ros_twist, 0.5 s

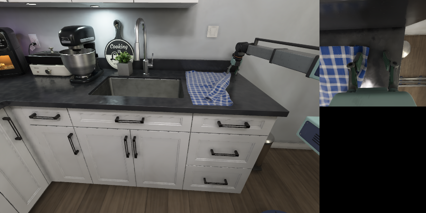R 969 178 930, 27 0 -96, 0 -100 0, 56. Base. Camera -342 736 1314, 87 5 -50, 6 -100 1

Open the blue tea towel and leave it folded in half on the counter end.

twist: {linear: {x: -0.041, y: -0.002, z: 0.084}, angular: {x: 0.00, y: 0.03, z: 0.00}}
gripper: {position: 0.056}
cmd_vel: {linear: {x: 0.000, y: 0.000}, angular: {z: 0.000}}
